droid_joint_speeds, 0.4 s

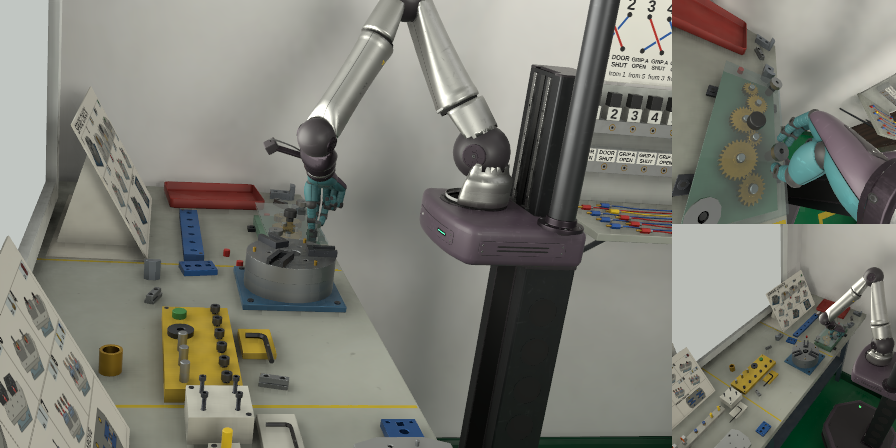R joints 39 36 43 121 121 -72 -19, 362 -122 69, -1 0 -100, -48 -88 1, 34, tips 14 22 124, 23 71 126, 6 71 125, -10 40 62, -21 39 57. Torso joints 705. Base. Camera 806 1627 631, -26 -92 -30, -97 23 11

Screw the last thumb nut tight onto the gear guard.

[0.00, 0.00, 0.00, 0.00, 0.00, 0.00, 0.00, 0.56, 0.000, 0.000, 0.000, 0.000, 0.000, 0.000, 0.000, 0.000, 0.000, 0.000, 0.002, 0.006, 0.000, 0.002, 0.003, 0.000, 0.000, 0.000, 0.000]
